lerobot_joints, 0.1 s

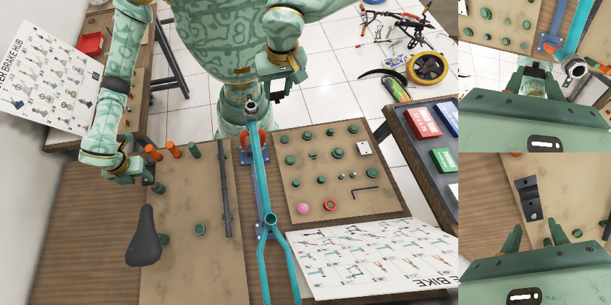R joints 34 38 -14 91 92 -135 -118, 490 -388 158, 3 0 -100, -1 100 0, 54. L joints 122 25 -111 125 126 -83 118, 354 78 319, 1 0 -100, 1 -100 0, 43. Torso joints 321. Base. Camera 746 -36 787, -44 -7 -90, 10 99 -13
{"right_j1.pos": 34.1, "right_j2.pos": 37.9, "right_j3.pos": -14.2, "right_j4.pos": 90.5, "right_j5.pos": 92.2, "right_j6.pos": -134.8, "right_j7.pos": -118.2, "right_grip.pos": 49, "left_j1.pos": 121.8, "left_j2.pos": 25.4, "left_j3.pos": -111.0, "left_j4.pos": 125.2, "left_j5.pos": 126.0, "left_j6.pos": -83.0, "left_j7.pos": 118.1, "left_grip.pos": 39, "t1.pos": 320.9, "forward.pos": 0.0, "left.pos": 0.0, "turn_left.pos": 0.0}

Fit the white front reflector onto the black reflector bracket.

{"right_j1.pos": 34.1, "right_j2.pos": 37.9, "right_j3.pos": -14.2, "right_j4.pos": 90.6, "right_j5.pos": 92.2, "right_j6.pos": -134.8, "right_j7.pos": -118.2, "right_grip.pos": 49, "left_j1.pos": 124.8, "left_j2.pos": 20.5, "left_j3.pos": -108.2, "left_j4.pos": 122.6, "left_j5.pos": 131.8, "left_j6.pos": -83.5, "left_j7.pos": 119.5, "left_grip.pos": 30, "t1.pos": 320.9, "forward.pos": 0.0, "left.pos": 0.0, "turn_left.pos": 0.0}
